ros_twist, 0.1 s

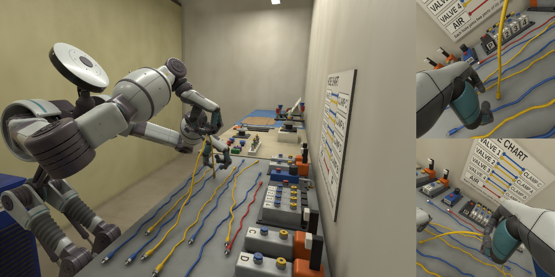R 739 -29 237, 5 0 -100, 100 0 5, 0, tips 24 47 134, 28 66 136, 9 56 78. L 720 172 42, -2 0 -100, -100 0 2, 13, tips 24 -35 133, 26 -82 135, 8 -54 92. Base. Camera 1027 -892 433, -30 93 -22, 95 32 1

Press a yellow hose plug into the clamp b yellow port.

right_twist: {linear: {x: 0.000, y: 0.000, z: 0.000}, angular: {x: 0.00, y: 0.00, z: 0.00}}
right_gripper: {position: 0.000}
right_thumb: {thumb_x: 0.000, thumb_y: 0.000, thumb_z: 0.000}
right_index: {index_x: 0.000, index_y: 0.000, index_z: 0.000}
right_middle: {middle_x: 0.000, middle_y: 0.000, middle_z: 0.000}
left_twist: {linear: {x: 0.006, y: -0.081, z: -0.080}, angular: {x: -0.02, y: 0.06, z: 0.32}}
left_gripper: {position: 0.013}
left_thumb: {thumb_x: 0.000, thumb_y: 0.000, thumb_z: 0.000}
left_index: {index_x: 0.000, index_y: 0.000, index_z: 0.000}
left_middle: {middle_x: 0.000, middle_y: 0.000, middle_z: 0.000}
cmd_vel: {linear: {x: 0.000, y: 0.000}, angular: {z: 0.00}}
